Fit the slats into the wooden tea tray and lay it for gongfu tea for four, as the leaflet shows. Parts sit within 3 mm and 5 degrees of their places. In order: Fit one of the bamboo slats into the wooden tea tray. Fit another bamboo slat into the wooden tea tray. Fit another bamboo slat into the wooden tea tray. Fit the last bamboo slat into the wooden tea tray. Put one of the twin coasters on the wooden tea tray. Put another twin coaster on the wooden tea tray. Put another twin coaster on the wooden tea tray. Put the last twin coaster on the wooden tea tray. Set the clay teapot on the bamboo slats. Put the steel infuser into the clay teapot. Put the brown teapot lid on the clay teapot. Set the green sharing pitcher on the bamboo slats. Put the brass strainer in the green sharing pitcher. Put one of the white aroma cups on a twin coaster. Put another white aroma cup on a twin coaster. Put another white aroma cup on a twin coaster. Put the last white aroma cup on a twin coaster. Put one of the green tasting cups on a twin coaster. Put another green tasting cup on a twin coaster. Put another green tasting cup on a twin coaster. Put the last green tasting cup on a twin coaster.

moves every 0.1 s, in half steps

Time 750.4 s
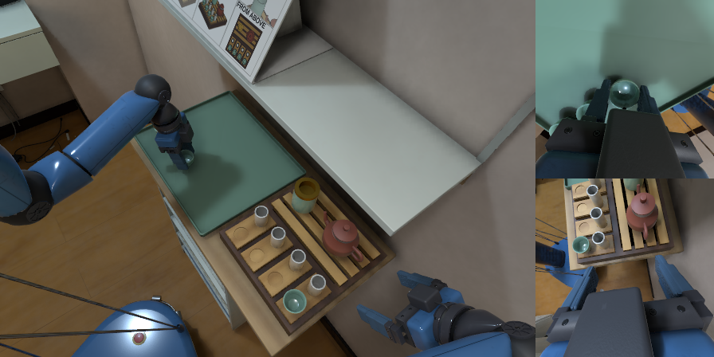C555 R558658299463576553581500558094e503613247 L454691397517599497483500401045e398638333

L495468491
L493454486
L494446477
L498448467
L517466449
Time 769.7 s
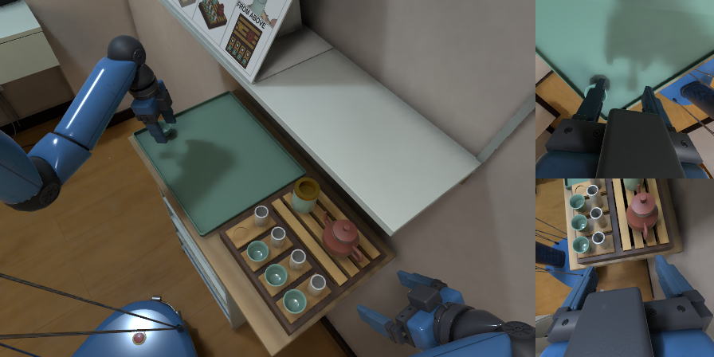C555 R558658299463576553581500558094e503613247 L441678411518598496482499402060e400637341

L465528562
L481530546503500501507
L491526533
L497520520
L499514513
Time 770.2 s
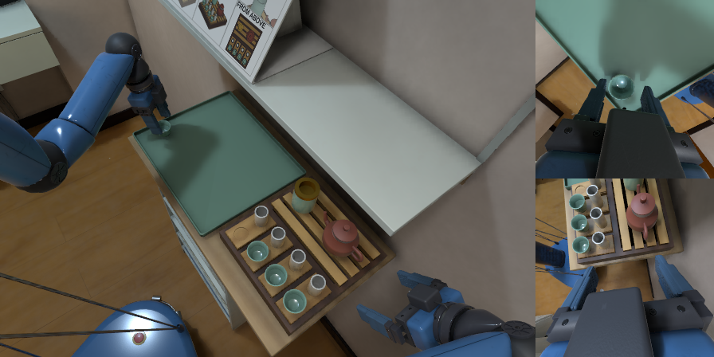C555 R558658299463576553581500558094e503613247 L435685423517598497482500402057e401635349

hold
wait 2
L500500500
hold
hold
L500502500
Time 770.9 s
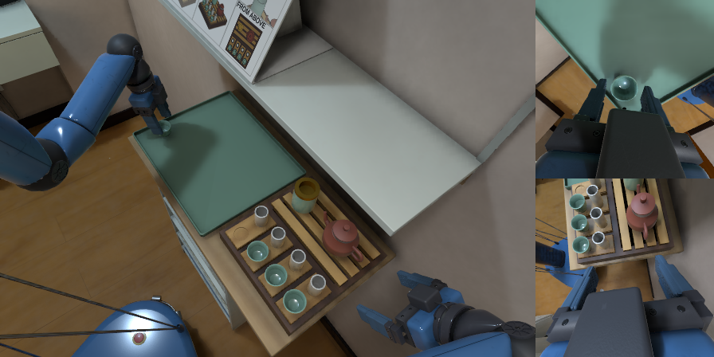C555 R558658299463576553581500558094e503613247 L435686424517598497482500402057e401635349

L500506500
L500512500
L500518500
L500520500498500501500
L501516497
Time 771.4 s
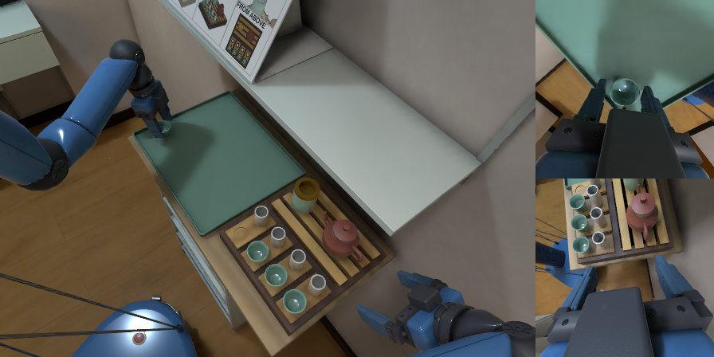C555 R558658299463576553581500558094e503613247 L435690424517599496482499402057e401635349

L501512497
L499508498
L499504498
hold
L500500500
L500500500500500500497
hold
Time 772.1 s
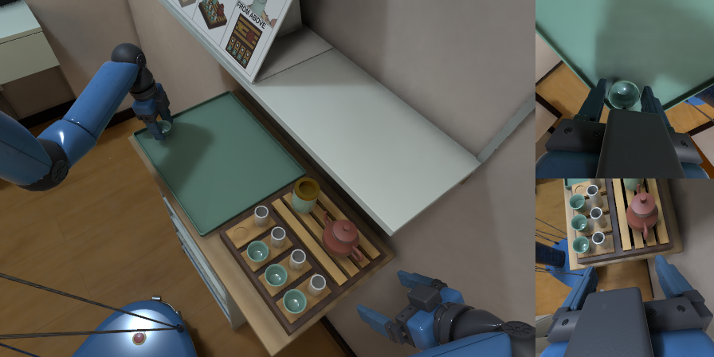C555 R558658299463576553581500558094e503613247 L436692423517599496482499402057e401635349

hold
hold
L500498500500500500497
hold
L500500500500500500497
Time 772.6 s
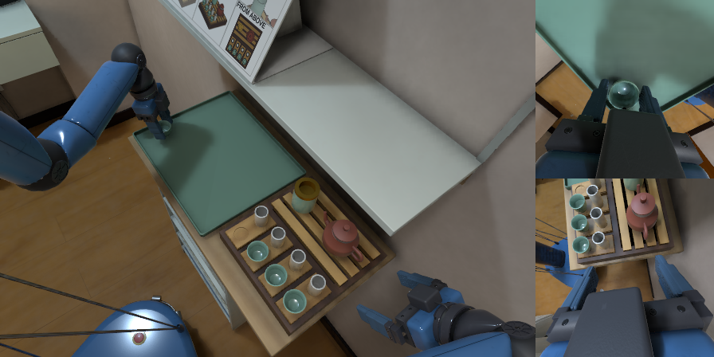C555 R558658299463576553581500558094e503613247 L436692423517599496482499402048e401635349

hold
L498500501500500500497
hold
L500498500500500500497
hold
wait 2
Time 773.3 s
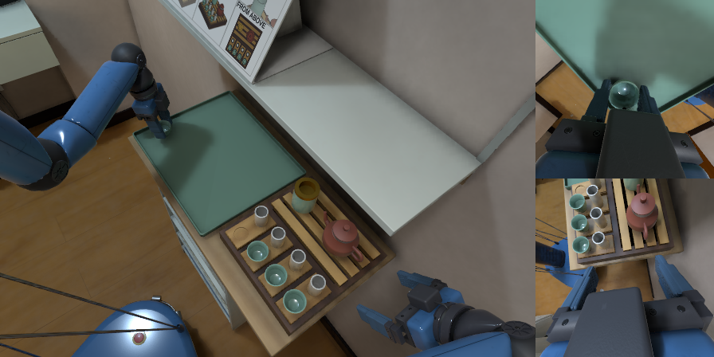C555 R558658299463576553581500558094e503613247 L436692423517599496482499402045e401635349

L499492498
L499482496
L497468492
L500454487
L504444482
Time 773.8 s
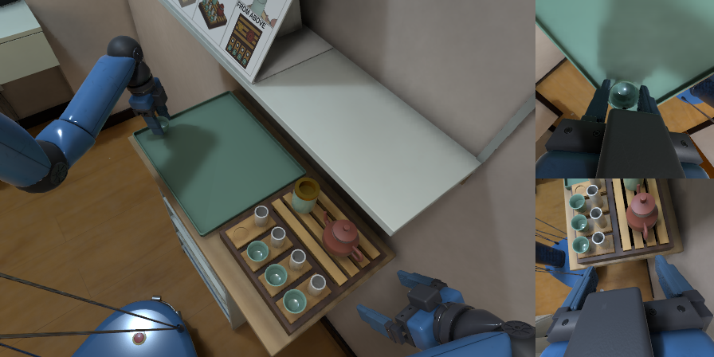C555 R558658299463576553581500558094e503613247 L435685422517599497482500402045e401635348

L509442473
L528462454
L544486435
L550496426
L550498426
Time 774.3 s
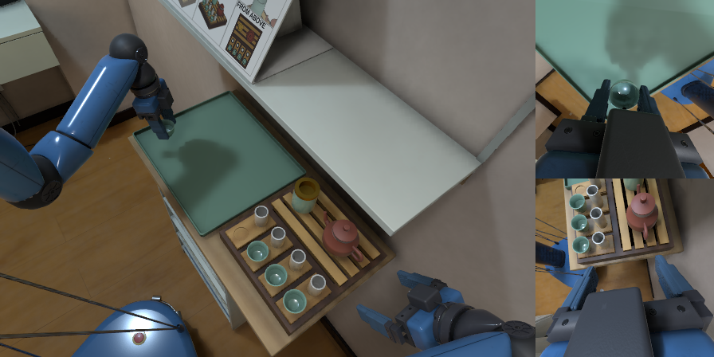C555 R558658299463576553581500558094e503613247 L444677408516599497482500402045e400637340

L547500425
L544502424
L544500424
L544498424
L547496425
